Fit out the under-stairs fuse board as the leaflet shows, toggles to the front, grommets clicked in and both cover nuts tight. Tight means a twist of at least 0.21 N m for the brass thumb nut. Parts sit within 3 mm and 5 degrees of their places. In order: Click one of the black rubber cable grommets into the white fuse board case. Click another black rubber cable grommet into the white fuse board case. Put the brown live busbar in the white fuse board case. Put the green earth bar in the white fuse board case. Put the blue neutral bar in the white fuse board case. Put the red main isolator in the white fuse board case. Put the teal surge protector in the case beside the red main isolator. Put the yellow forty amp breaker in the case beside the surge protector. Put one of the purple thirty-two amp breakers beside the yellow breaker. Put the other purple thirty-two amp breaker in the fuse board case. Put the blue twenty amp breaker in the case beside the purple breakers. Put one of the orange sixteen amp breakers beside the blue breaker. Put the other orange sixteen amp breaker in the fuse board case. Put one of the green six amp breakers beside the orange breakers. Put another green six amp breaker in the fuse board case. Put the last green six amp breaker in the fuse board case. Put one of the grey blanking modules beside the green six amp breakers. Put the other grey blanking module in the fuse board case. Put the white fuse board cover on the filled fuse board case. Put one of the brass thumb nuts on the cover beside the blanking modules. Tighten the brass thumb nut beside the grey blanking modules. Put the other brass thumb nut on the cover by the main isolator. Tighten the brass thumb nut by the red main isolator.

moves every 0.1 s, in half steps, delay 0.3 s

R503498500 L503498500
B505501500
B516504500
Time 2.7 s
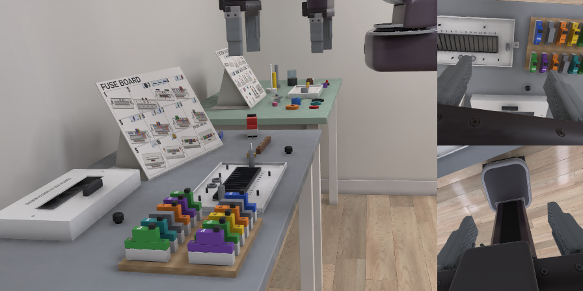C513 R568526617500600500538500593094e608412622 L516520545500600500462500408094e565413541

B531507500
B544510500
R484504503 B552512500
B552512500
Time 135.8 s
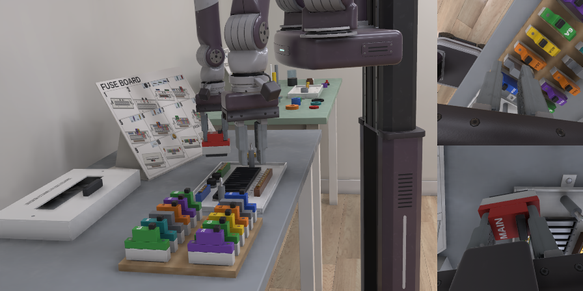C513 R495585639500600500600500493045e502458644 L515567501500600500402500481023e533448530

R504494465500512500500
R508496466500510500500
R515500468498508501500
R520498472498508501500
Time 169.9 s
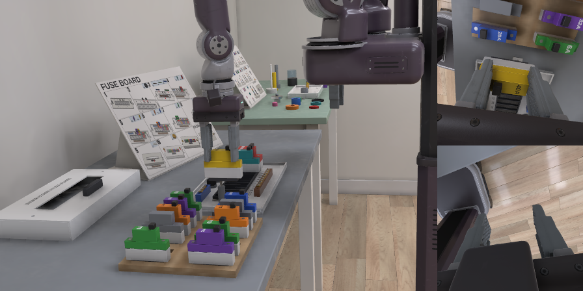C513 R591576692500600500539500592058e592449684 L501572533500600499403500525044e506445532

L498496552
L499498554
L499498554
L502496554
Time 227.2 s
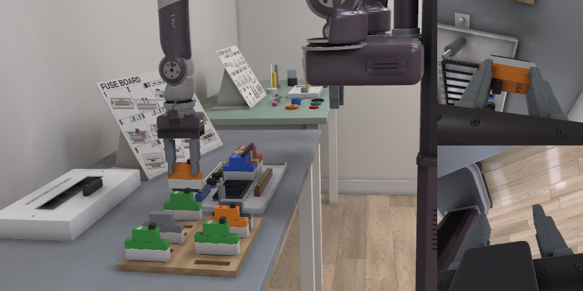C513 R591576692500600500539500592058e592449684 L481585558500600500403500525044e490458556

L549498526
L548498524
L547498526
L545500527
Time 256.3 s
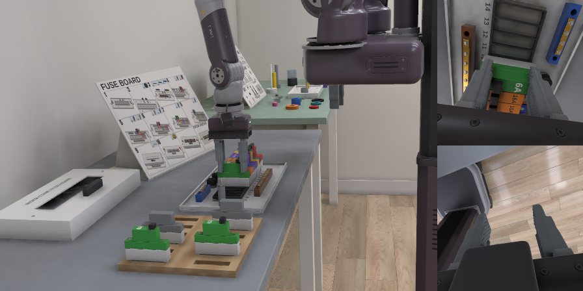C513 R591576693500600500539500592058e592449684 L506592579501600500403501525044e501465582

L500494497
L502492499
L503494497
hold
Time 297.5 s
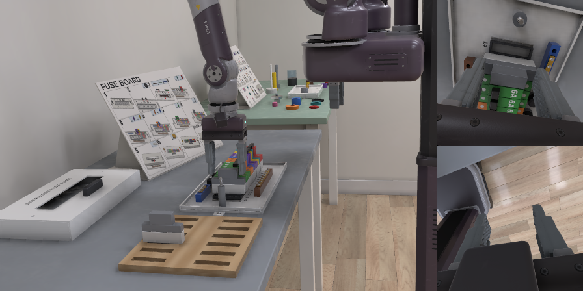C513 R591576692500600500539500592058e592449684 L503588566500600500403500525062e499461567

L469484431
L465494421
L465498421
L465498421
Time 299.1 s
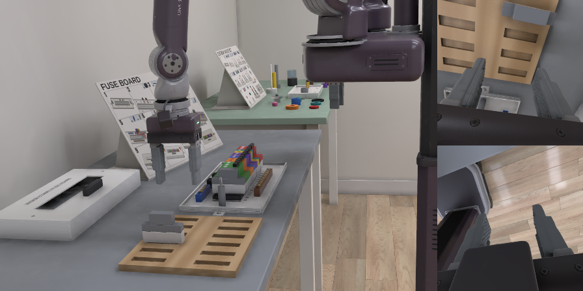C513 R591576692500600500539500592058e592449684 L478578513500600501403500525062e496454519

L489552472
L496556493
L501546502
L501530502
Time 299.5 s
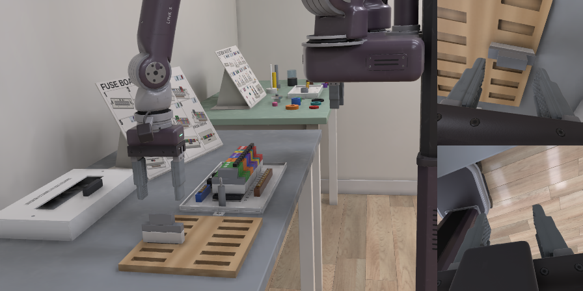C513 R591576692500600500539500592058e592449684 L471582499501600501403500525062e495460510

L501518502
hold
hold
L502498499
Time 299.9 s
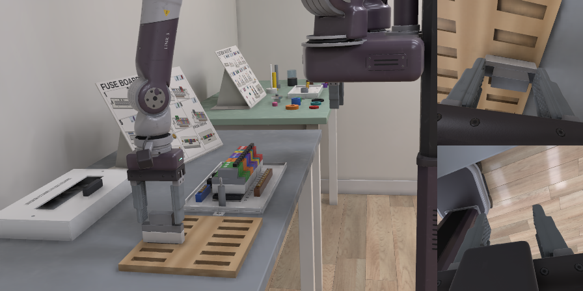C513 R591576692500600500539500592058e592449684 L471592498501600500403501525062e492470508

hold
L502498499500500500460
L502498499500500500460
L502498499500500500460
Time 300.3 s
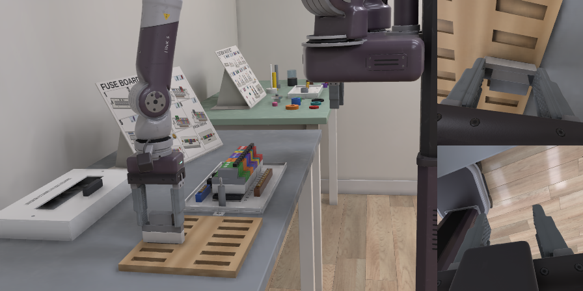C513 R591576692500600500539500592058e592449684 L471593498500600500403500525062e492470508

L502500499500500500490
L501498502500500500490
L501498502500500500490
hold
hold
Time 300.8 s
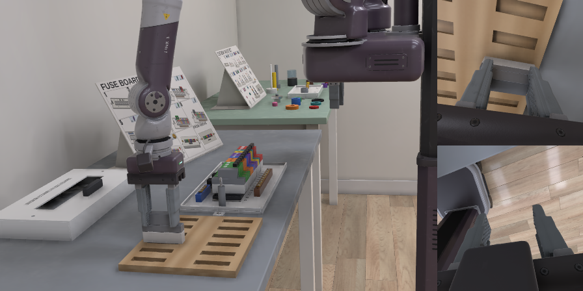C513 R591576692500600500539500592058e592449684 L471593498501600500403501525044e492470508

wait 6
L503494500
L503490500
L503482500
L501474502
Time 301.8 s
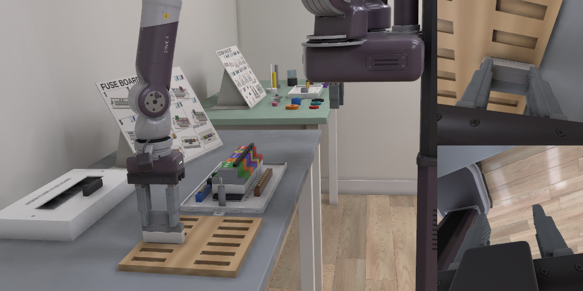C513 R591576692500600500539500592058e592449684 L471593499501600500403501525044e492470508

L502466509
L506466519
L509476535
L511490546
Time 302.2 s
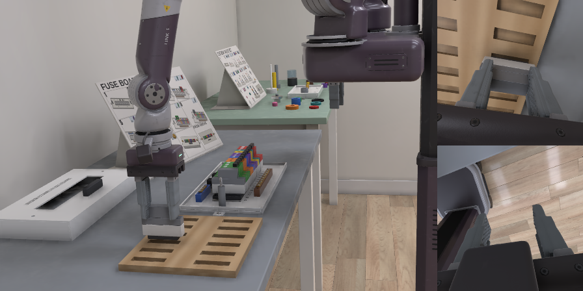C513 R591576692500600500539500592058e592449684 L471589499500600500403500525044e493467509

L512496553
L513498555
L515498553
L515500553
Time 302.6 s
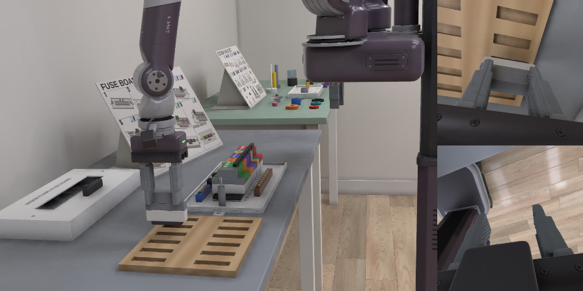C513 R591576692500600500539500592058e592449684 L473585507500600500403501525044e493462514

L513500555
L513498555501500502500
L515498553
L516498552
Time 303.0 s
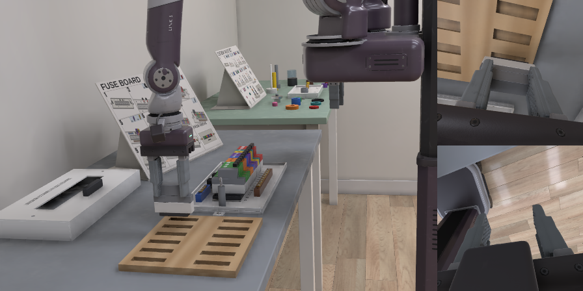C513 R591576692500600500539500592058e592449684 L475585520501600500403501525044e492460524

L515500553
L513500555
L512500553
L512498553
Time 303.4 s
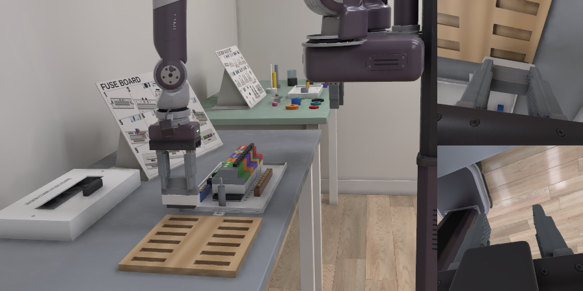C513 R591576692500600500539500592058e592449684 L478585530500600500403500525044e492459530

L514498552
L512498553
L513498555
L513498555
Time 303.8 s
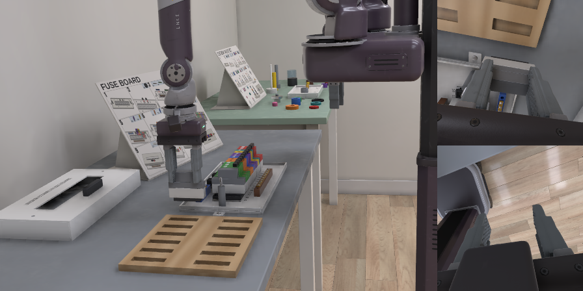C513 R591576692500600500539500592058e592449684 L481585541500600500403500525044e491459540

L512498553
L514496552
L526498541e507496542
L539498529
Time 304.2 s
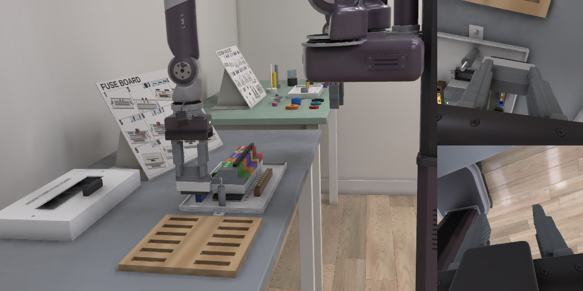C513 R591576692500600500539500592058e592449684 L484585553500600500403500525044e492459550

L547498512
L552498499
L553500491
L545504490
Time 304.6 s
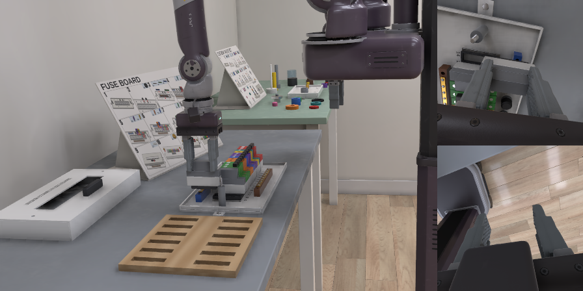C513 R591576693500600499539501592058e592449684 L491585561500600500403500525044e496458560

L532510494
L520516498
L508516501
L504512499
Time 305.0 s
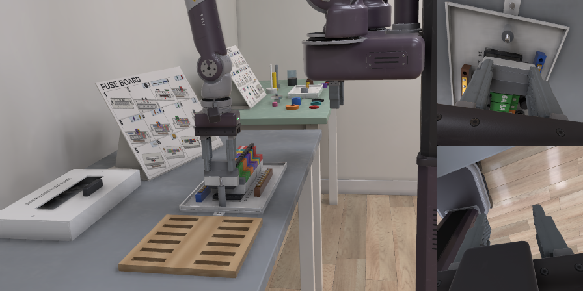C513 R591576692500600500539500592058e592449684 L500586560500600500403500525044e497459561

hold
hold
hold
hold
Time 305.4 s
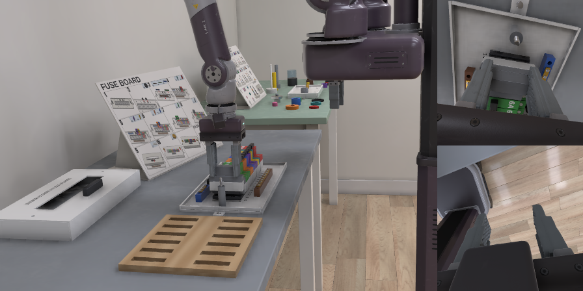C513 R591576692500600500539500592058e592449684 L502589560500600500403500525044e497462562

hold
L500500497
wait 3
L502500499
L503502500
L503504503
L501506502
L500506500
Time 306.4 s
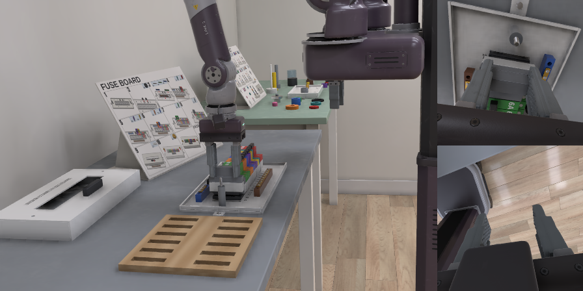C513 R591576692500600500539500592058e592449684 L501589560500600500403500525044e496462562

L502504499
L502504499
L502506499
L502506499
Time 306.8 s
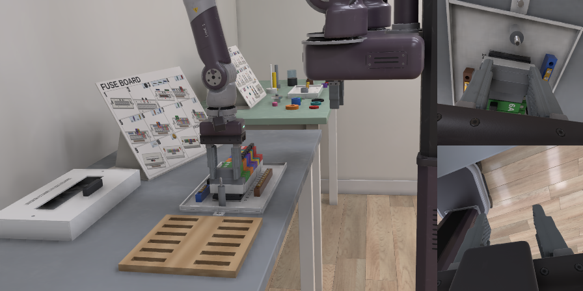C513 R591576692500600500539500592058e592449684 L502591561500600500403500525044e496464563

L502504499
L502504499
L500508497
L502510496
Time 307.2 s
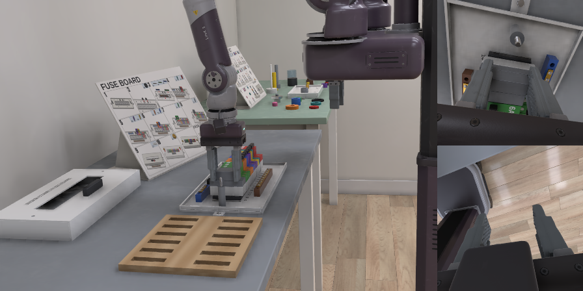C513 R591576692500600500539500592058e592449684 L502592561500600500403500525044e496465563

L500498497
hold
hold
L502500499
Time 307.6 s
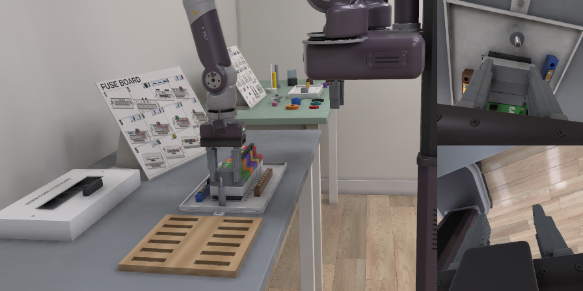C513 R592576692500600500539501592058e592449684 L502592561500600501403500525044e496465563

hold
hold
L502496499500500500515
L502494499500500500514
L500492497
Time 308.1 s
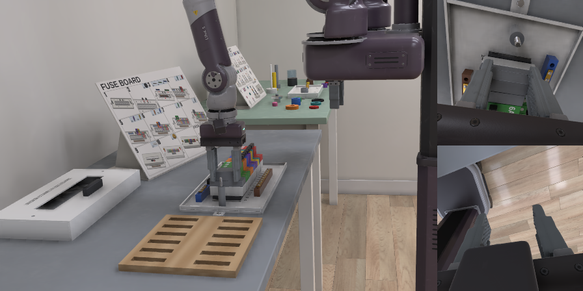C513 R591576692500600500539500592058e592449684 L502592561500600500403500525044e496465563

L502494496
hold
hold
hold
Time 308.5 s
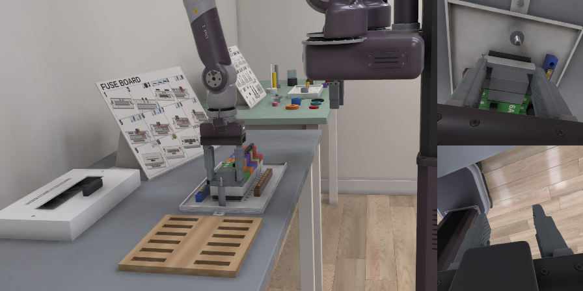C513 R591576692500600500539500592058e592449684 L502591561500600500403500525058e496464563

L502494499500500500482
L502486499
L500474497
L500464497
L499450498
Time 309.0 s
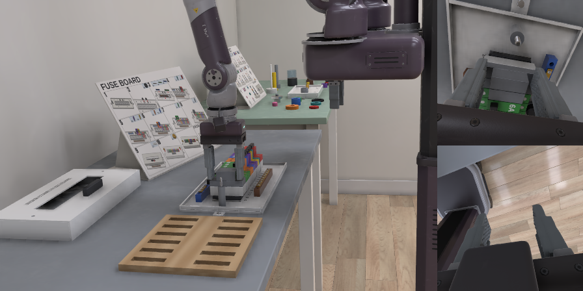C513 R591576692500600500539500592058e592449684 L502590561500600500403500525044e497463563

L492442499
L470450499
L446466499
L431484500
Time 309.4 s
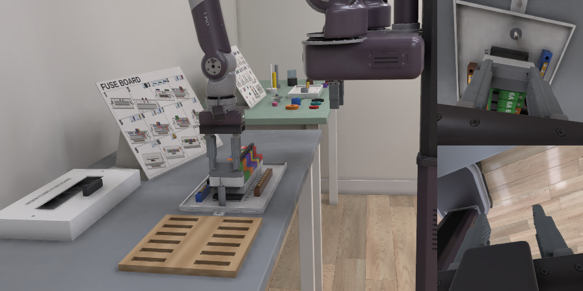C513 R591576692500600500539500592058e592449684 L502583561500600500403500525044e499456562

L426494498
L423498501
L422498502
L423498501501498502500
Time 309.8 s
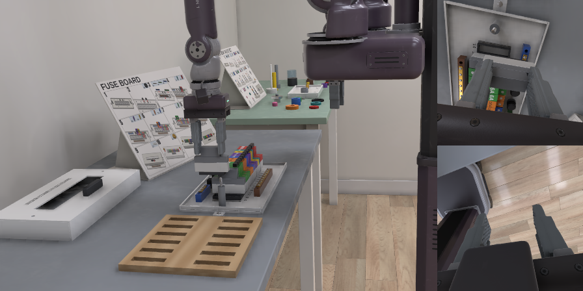C513 R591576692500600500539500592058e592449684 L492575561500600500403500525044e500449558

L422498499
L422498499
L423498501
L425498502
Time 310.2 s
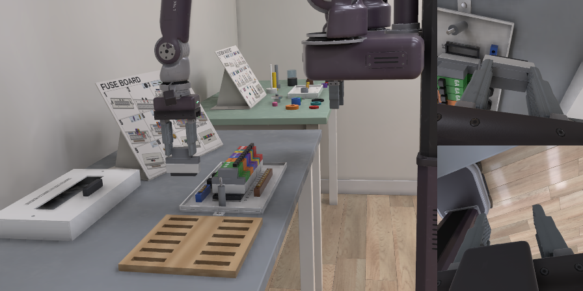C513 R591576692500600500539500592058e592449684 L473575562501600500403500524044e495453555

L425500502
L425500502
L425500502498498501500
L426498504
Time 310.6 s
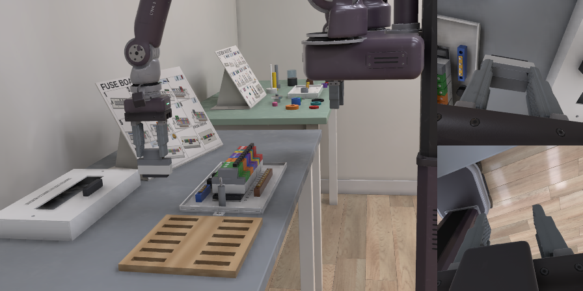C513 R591576692500600500539500592058e592449684 L459575562501600500403501524044e492457554

L429498504
L432498501
L438498499
L446498499
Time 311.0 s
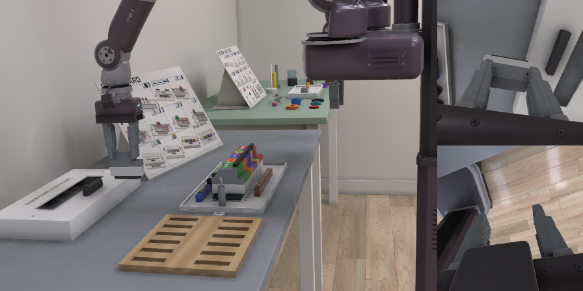C513 R591576692500600500539500592058e592449684 L443576563501600499403501523044e487466554

L460500500
L473500500
L483498499
hold
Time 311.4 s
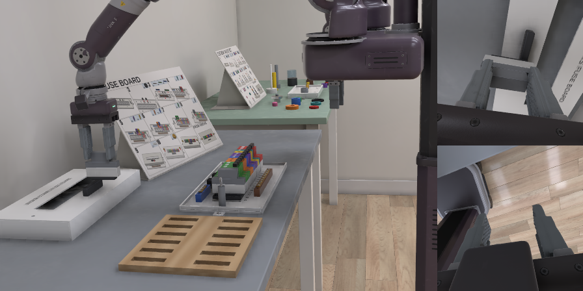C513 R591576692500600500539500592058e592449684 L428575564501600499403501523044e483478553

hold
hold
L506498500501500502490
L508498501
